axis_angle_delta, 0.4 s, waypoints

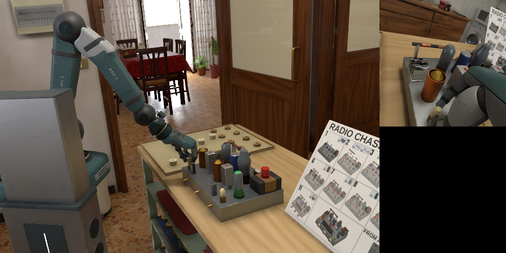R 184 -389 908, 33 -6 -94, -19 -98 -1, 8, tips 15 29 125, 16 60 125, 6 45 69. Base. Camera -944 -661 1422, 92 21 -32, 20 -98 -8

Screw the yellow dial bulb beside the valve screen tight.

position: -0.1 0.0 0.1; rotation: 0.22 0.76 0.60 0.4; gripper: 0.1; thumb: -1.3 0.5 0.0; index: 1.2 -0.4 0.0; middle: 0.0 0.0 -0.1
